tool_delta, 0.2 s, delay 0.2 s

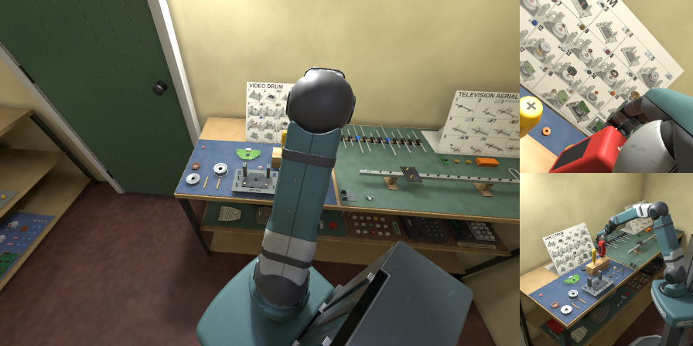R 198 535 705, 5 100 -3, 20 2 98, 66, tips 15 6 124, 21 87 125, 4 87 125. Base. Head -43 49. Camera 735, 0 75 66, 100 0 0

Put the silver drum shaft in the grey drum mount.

R497499458500500500499t500500500i500500500m500500500 B500500500
